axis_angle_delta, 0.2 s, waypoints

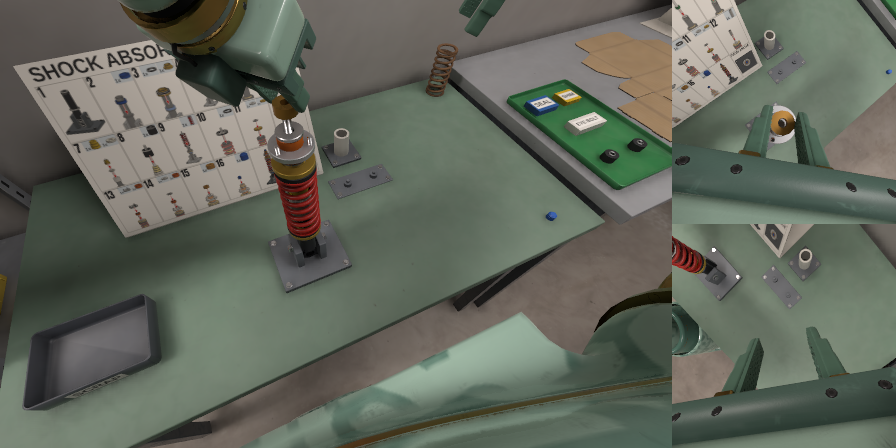R 525 -393 359, 15 30 -94, 88 -48 -1, 50. L 440 -86 365, 37 -42 -83, -75 -66 0, 26. Camera 162 -28 545, 50 -21 -84, -39 -92 0

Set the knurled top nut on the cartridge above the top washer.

right position: 0.0 0.0 0.0
left position: 0.0 0.0 -1.0; rotation: -0.78 -0.62 -0.08 0.1; gripper: 0.0
